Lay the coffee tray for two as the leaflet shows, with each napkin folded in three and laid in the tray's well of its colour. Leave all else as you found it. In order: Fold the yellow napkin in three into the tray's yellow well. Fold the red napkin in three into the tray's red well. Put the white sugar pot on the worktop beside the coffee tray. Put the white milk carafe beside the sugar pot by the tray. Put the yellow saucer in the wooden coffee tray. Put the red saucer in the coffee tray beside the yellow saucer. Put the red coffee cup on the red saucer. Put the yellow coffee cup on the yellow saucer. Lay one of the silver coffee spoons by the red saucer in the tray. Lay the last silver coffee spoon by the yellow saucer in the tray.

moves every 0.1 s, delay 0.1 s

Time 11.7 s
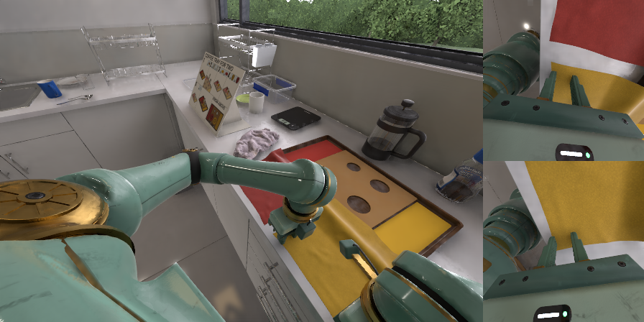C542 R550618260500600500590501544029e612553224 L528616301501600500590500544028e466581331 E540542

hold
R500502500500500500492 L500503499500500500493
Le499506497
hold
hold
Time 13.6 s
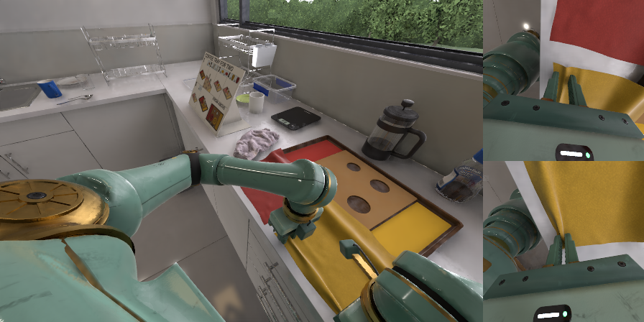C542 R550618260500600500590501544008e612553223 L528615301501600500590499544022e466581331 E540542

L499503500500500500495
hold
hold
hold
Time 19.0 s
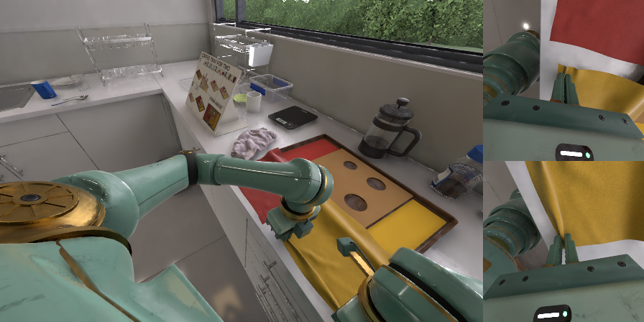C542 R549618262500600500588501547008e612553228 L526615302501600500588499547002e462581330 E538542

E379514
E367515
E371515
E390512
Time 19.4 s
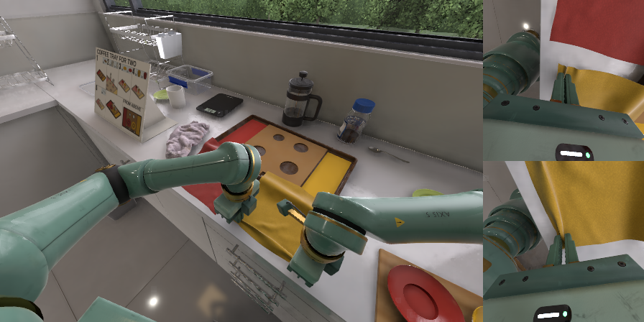C545 R529616281500600500558501581008e601552278 L490614307501600500559499581002e421580304 E512545

E421509
hold
hold
hold
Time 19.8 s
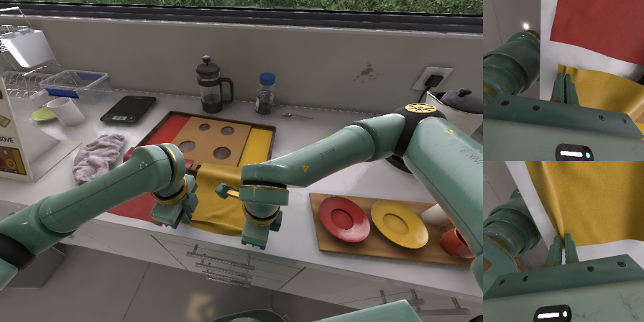C548 R506615289500600499523501597008e574551314 L461613298501600501523499597002e398579268 E489548

hold
hold
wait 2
R500500500 L500500500
R500496501 L500497500
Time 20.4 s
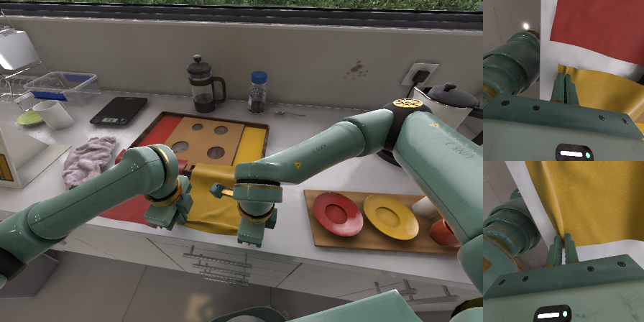C548 R505615290500600499520501598008e572551316 L459613297501600501521499598002e397579266 E488548

R500490501 L500491500
R500484500 L500485500
R500482500 L501482502
R500482502 L501482503
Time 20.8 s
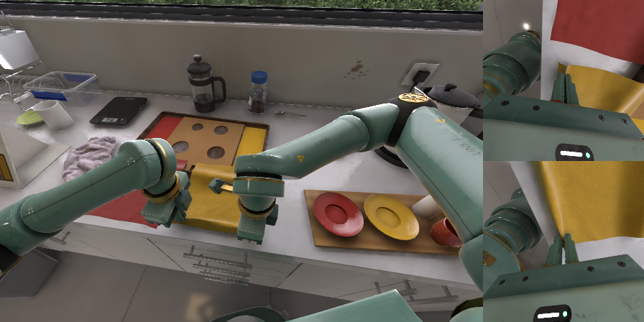C548 R505611290500600500520500598008e572548316 L459609297501600501521499598002e396576268 E488548

R501483503 L501482503
R501482504 L501483504
R501483506 L501483505e502488508
R501484506 L501484505e503489507
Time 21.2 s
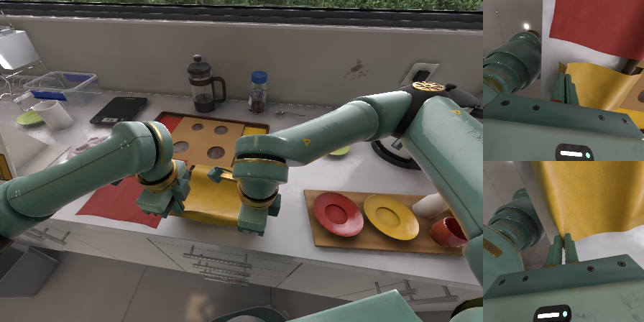C548 R505603291500600500520500598008e573544316 L460601299501600500521499598002e396568272 E488548

R501488505 L502487504
R501491503 L502492503
L501496501
hold
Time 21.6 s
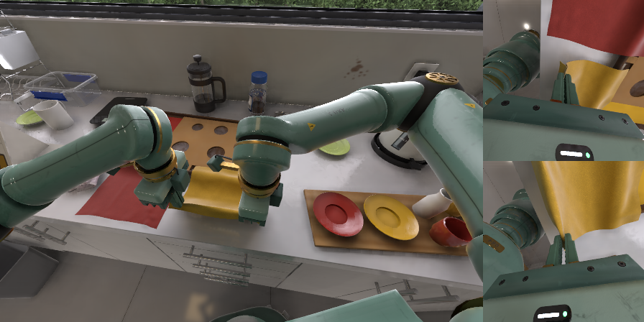C548 R506598293500600499520501598008e574540316 L460597301501600500521500598002e397564274 E488548

R500500500
L500500500
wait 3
R501495501 L500495501
R501489503 L501489504
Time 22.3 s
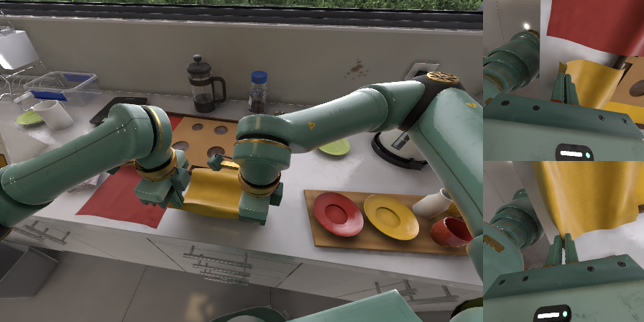C548 R506598293500600499520501598008e575540316 L460597301501600500521500598002e397564274 E488548

R501483504 L502482507
R502479505 L503477509
R502475508 L503474511e503472510
R502474510 L503474511e503471509
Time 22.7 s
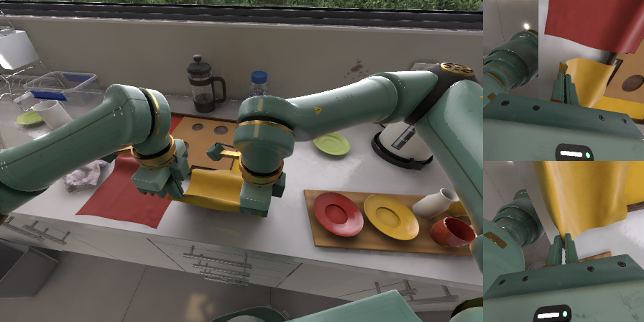C548 R506592295500600500520500598008e576535316 L461590304501600500521500598002e398557277 E488548

R502474511 L503474511e505475507
R503475512 L503474511
R503476513e505487497 L503475512
R504476514500499500500e504488497 L503476512500499500500e505473505
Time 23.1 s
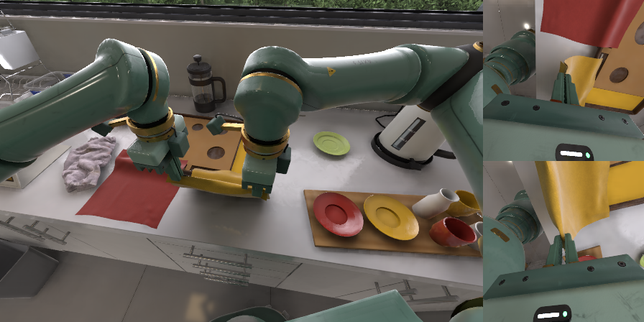C548 R507581300500600499520501598008e578528314 L462579309501600500521500598002e400546280 E488548

R504476516501497499500 L503476513500497500500
R504475517502496499500 L503474514501496500500
R504476517502496500500 L503475513500496500500
R504475518502496500500 L502476514500496500500
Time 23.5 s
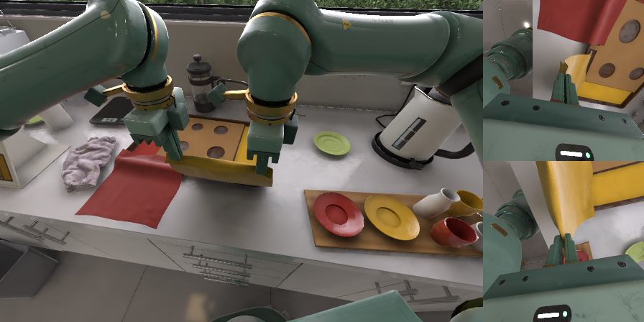C548 R509570307500600500517499599008e580522312 L463568315500600500517500599002e402535282 E488548

R505477519501496500500 L502478514501495500500
R504479520501496500500 L503479513501495500500
R504482520502496499500 L503482511500496500500
R504485521502495499500 L502486510500495500500
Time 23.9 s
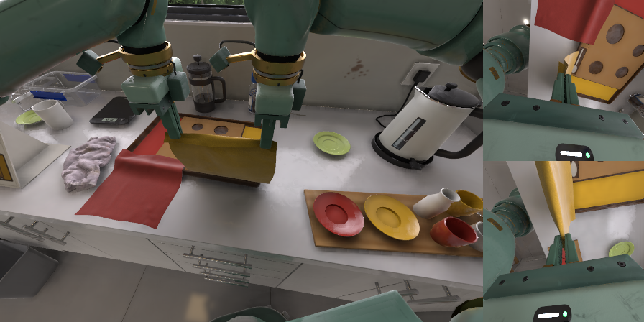C548 R510560315500600502511498599008e582515310 L464558321500600500510500599002e407526284 E488548

R502489522503492500500 L502490508501492500500
R502493524504489500500 L502492506501489499500
R501494524504487500500 L503493505500487499500
R500494524504487500500 L503494504500486499500
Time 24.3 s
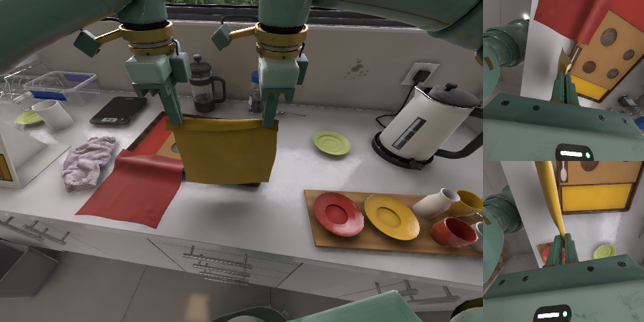C548 R512556325500600506499494600008e582511308 L465553324501600501499499600002e410522284 E488548

R500496525504487500500 L503495504500487499500
R501497526505487500500 L503496503500487499500e504497501
R500497525505487500500 L503497503500487500500
R500497524504487500500 L504498503501487500500
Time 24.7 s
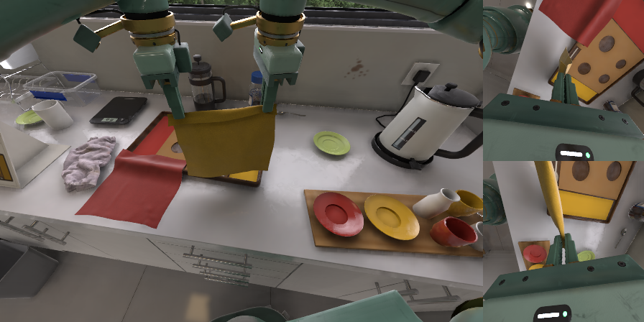C548 R512554336498599511480489597007e581510308 L467551326502600500479500598002e412519284 E488548

R499498524504487500500 L504498503501486499500
R498499524504487500500 L505499503501486499500
R496500523504486501500 L505499504500487499500
R495499522504487501500 L506499504500487499500
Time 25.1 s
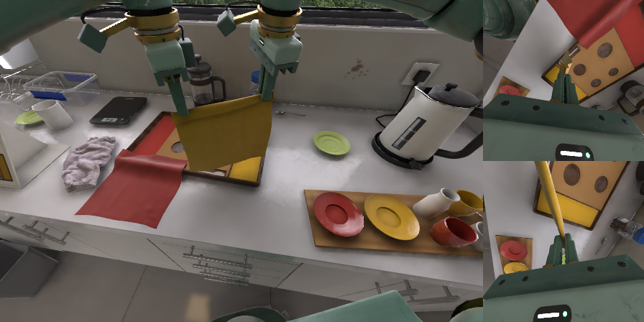C548 R511553347496599516461483591007e579510309 L468551328502600502460499592002e413517284 E488548

R495499521504487501500 L507499503501487499500
R495499521504487501500 L508500503501486499500e505502502
R495500521504487501500 L508500503501486499500e506503503
R495500522504487501500 L509500504501487499500
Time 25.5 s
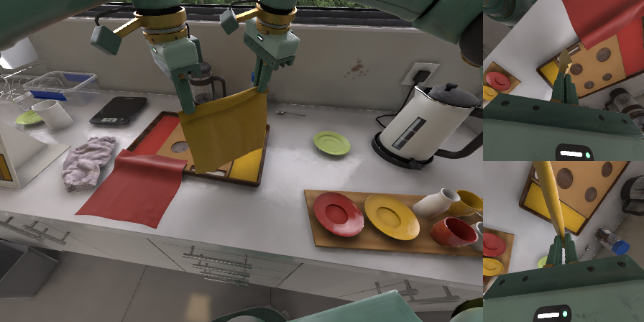C548 R509553356491598520444478580007e577511310 L471551330503600503443499582002e416516285 E488548

R495500522504487502500 L509500504501487499500
R494499521504487503500 L509500504501487499500
R493501521504487503495 L509500506501487499500
R492502521504487503500 L509500506501486499500
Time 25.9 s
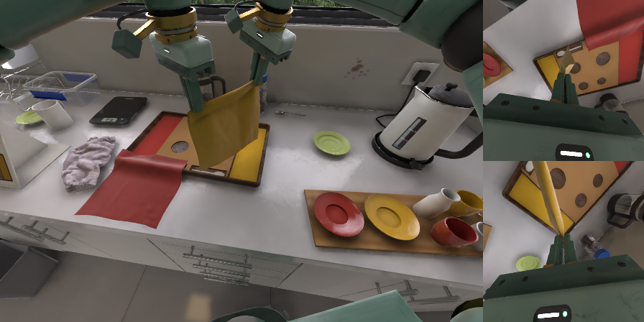C548 R506553366484596522430473566006e573513312 L475551332504600505428499569002e419515285 E488548

R492501519504487503500 L509501506501486499500
R492500518504487503500 L510501506501487499500
R492500517503487503500 L511502506501487500500
R492501516503487503500 L510502507501487500500
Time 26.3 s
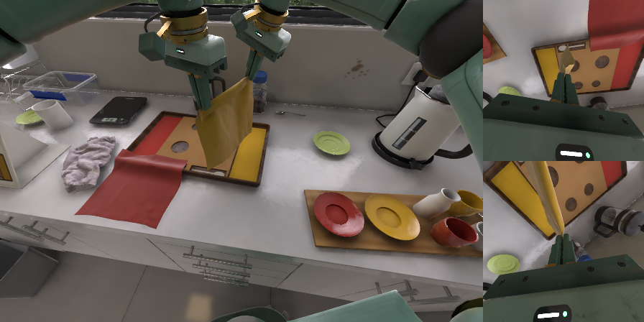C548 R503554374476594523420467550002e569516313 L479552334504600506415500553002e423513286 E488548

R493501516503487503500 L511501507501487499500
R492501516503487503500 L511501507501487499500
R491501514502488503500 L511501507501487500500
R492501513502489503500 L511501506501488500500
